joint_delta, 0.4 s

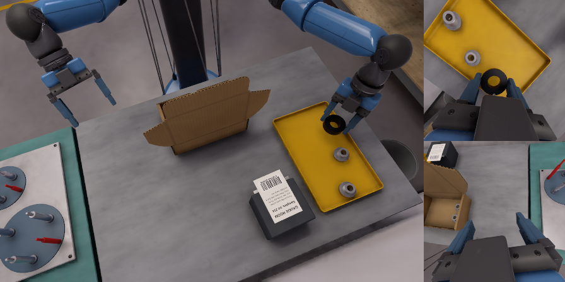R joints 28 -12 131 31 -92 -44, 437 -276 170, 58 27 -76, 42 -91 0, 94. L joints 25 18 85 17 -97 -72, 549 361 68, 20 -23 -95, -77 -64 -1, 57. Torso joints 765. Base. Camera 829 -23 724, -41 4 -91, 19 98 -4

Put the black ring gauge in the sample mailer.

R501500500500500500500 L503514562509425523490 B500500500
